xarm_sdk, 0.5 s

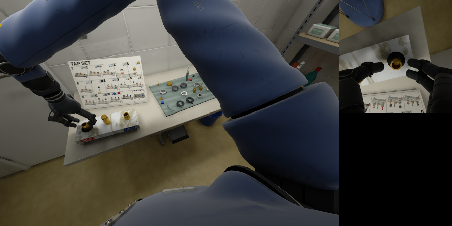R 580 304 104, 2 0 -100, 30 95 0, 53, tips 0 -38 162, 15 37 164, -15 37 164. Base. Camera 130 -22 592, 62 -18 -77, -28 -96 0
arm.set_servo_cartesian([579.8, 303.5, 103.6, 179.8, 1.2, 162.5])
arm.set_gripper_position(294)
arm.move_thumb(0.0, -38.3, 161.9)
arm.move_index(15.2, 37.0, 163.9)
arm.move_middle(-15.2, 36.9, 163.7)
base.move(0.0, 0.0, 0.0)

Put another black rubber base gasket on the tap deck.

arm.set_servo_cartesian([594.3, 199.5, 139.7, 180.0, 0.9, 161.7])
arm.set_gripper_position(291)
arm.move_thumb(0.0, -37.5, 161.4)
arm.move_index(15.2, 36.1, 163.1)
arm.move_middle(-15.2, 36.9, 162.8)
